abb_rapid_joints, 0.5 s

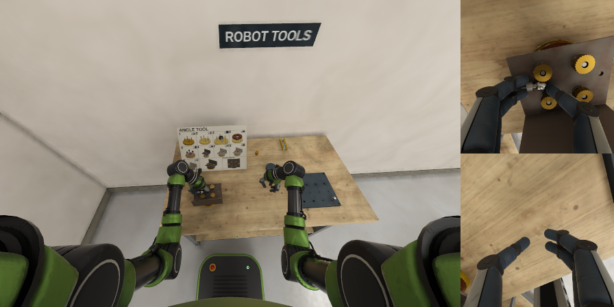R joints 9 3 101 38 -92 110, 502 -218 78, 0 0 -100, -40 -92 0, 23, tips 0 -20 146, 12 20 147, -12 20 147. L joints 3 4 98 41 -107 87, 475 170 67, 1 0 -100, -18 -98 0, 27, tips 0 22 145, 12 -22 147, -12 -21 147. Torso joints 708. Base. Head 0 52. Camera 108 0 887, 62 0 -78, 0 -100 0
T_ROB_R: MoveAbsJ [9.0,2.8,101.0,38.5,-91.6,109.7], vmax, fine, tool0;
T_ROB_R: g_MoveTo 22.8;
T_ROB_R: Set_thumb [0.0,-20.4,145.8];
T_ROB_R: Set_index [11.5,19.5,146.5];
T_ROB_R: Set_middle [-11.5,19.6,146.6];
T_ROB_L: MoveAbsJ [2.7,3.8,98.0,40.9,-107.1,87.4], vmax, fine, tool0;
T_ROB_L: g_MoveTo 26.5;
T_ROB_L: Set_thumb [0.0,22.3,145.4];
T_ROB_L: Set_index [11.5,-21.8,146.8];
T_ROB_L: Set_middle [-11.5,-21.0,146.6];
Set_torso [707.5];
Set_base [0.0,0.0,0.0];
Set_head [0.0,51.6];

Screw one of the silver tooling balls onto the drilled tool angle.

T_ROB_R: g_MoveTo 22.6;
T_ROB_R: Set_index [11.5,19.8,146.5];
T_ROB_R: Set_middle [-11.5,19.7,146.5];
T_ROB_L: MoveAbsJ [2.7,3.8,97.7,40.9,-106.9,87.2], vmax, fine, tool0;
T_ROB_L: g_MoveTo 26.3;
T_ROB_L: Set_thumb [0.0,22.1,146.1];
T_ROB_L: Set_index [11.5,-21.5,147.0];
T_ROB_L: Set_middle [-11.5,-21.3,146.8];
Set_base [0.2,-0.1,0.0];
